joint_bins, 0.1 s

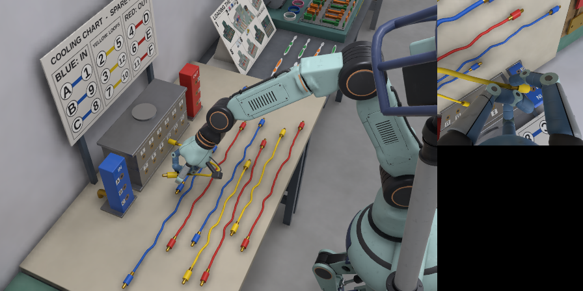R joints -16 14 102 19 27 -35, 544 206 1032, 42 31 -85, 69 50 53, 16, tips 0 28 102, 10 1 131, -10 1 131. Torso joints 240. Base. Camera 89 896 2014, 30 -63 -72, -91 -42 -1

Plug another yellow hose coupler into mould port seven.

128 127 130 104 126 167 2 128 128 128 128 128 128 128 128 128 128 128 128 128
